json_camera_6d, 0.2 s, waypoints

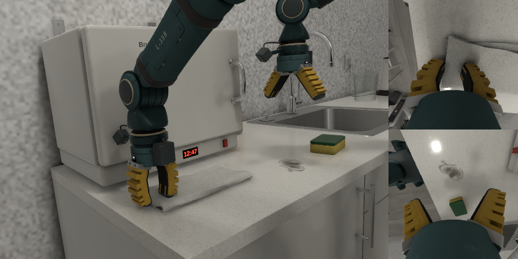R 229 -72 739, 7 98 20, -61 -11 78, 87. L -74 121 599, 8 98 20, 76 -19 62, 32. Camera 244, -7 -98 -19
{"right": {"position": [0.229, -0.072, 0.739], "rotation": [-0.788, 0.174, -0.591, -0.612, -0.112, 0.783], "gripper": 0.087}, "left": {"position": [-0.074, 0.121, 0.599], "rotation": [-0.643, -0.102, 0.759, 0.762, -0.185, 0.621], "gripper": 0.032}}

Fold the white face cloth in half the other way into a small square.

{"right": {"position": [0.228, -0.072, 0.739], "rotation": [-0.788, 0.174, -0.591, -0.612, -0.112, 0.783], "gripper": 0.087}, "left": {"position": [-0.073, 0.124, 0.600], "rotation": [-0.643, -0.098, 0.760, 0.762, -0.184, 0.621], "gripper": 0.023}}
